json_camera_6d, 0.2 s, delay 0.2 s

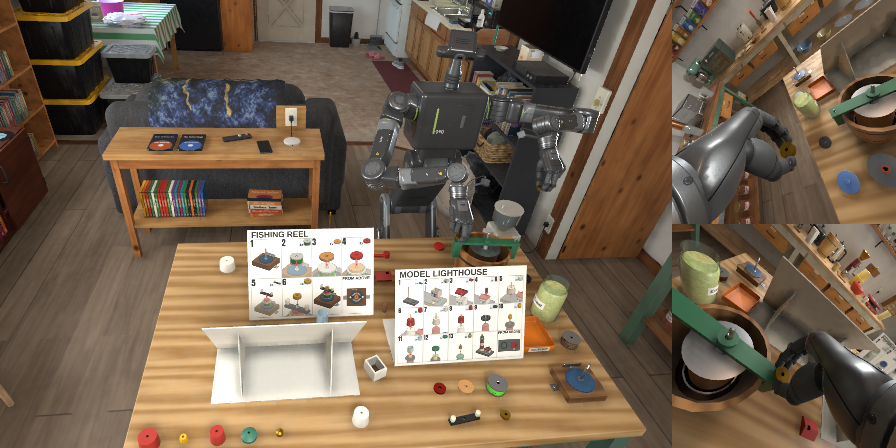R 444 42 1618, -5 82 57, 11 57 -81, 18, tips 15 29 124, 24 61 126, 7 64 126, -10 43 56, -22 42 51. L 746 -136 1648, -5 82 57, -20 -57 80, 19, tips 15 -28 124, 23 -63 125, 6 -62 125, -10 -43 56, -22 -42 51. Base. Camera 1161, 6 -81 -58
{"right": {"position": [0.444, 0.042, 1.618], "rotation": [0.992, -0.024, 0.120, 0.112, 0.572, -0.813], "gripper": 0.018, "thumb": [0.015, 0.029, 0.124], "index": [0.024, 0.061, 0.126], "middle": [0.007, 0.064, 0.126], "ring": [-0.010, 0.043, 0.056], "little": [-0.022, 0.042, 0.051]}, "left": {"position": [0.746, -0.136, 1.648], "rotation": [-0.979, 0.071, -0.191, -0.197, -0.568, 0.799], "gripper": 0.019, "thumb": [0.015, -0.028, 0.124], "index": [0.023, -0.063, 0.125], "middle": [0.006, -0.062, 0.125], "ring": [-0.010, -0.043, 0.056], "little": [-0.022, -0.042, 0.051]}, "base": [0.000, 0.000, 0.000]}

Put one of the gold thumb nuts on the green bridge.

{"right": {"position": [0.442, 0.043, 1.619], "rotation": [0.826, 0.365, -0.430, -0.560, 0.443, -0.700], "gripper": 0.003, "thumb": [0.014, 0.041, 0.120], "index": [0.023, 0.054, 0.123], "middle": [0.007, 0.055, 0.123], "ring": [-0.010, 0.042, 0.056], "little": [-0.021, 0.042, 0.051]}, "left": {"position": [0.746, -0.137, 1.648], "rotation": [-0.979, 0.071, -0.191, -0.197, -0.568, 0.799], "gripper": 0.004, "thumb": [0.016, -0.041, 0.121], "index": [0.022, -0.055, 0.123], "middle": [0.006, -0.057, 0.123], "ring": [-0.010, -0.043, 0.056], "little": [-0.022, -0.041, 0.051]}, "base": [0.000, 0.000, 0.000]}
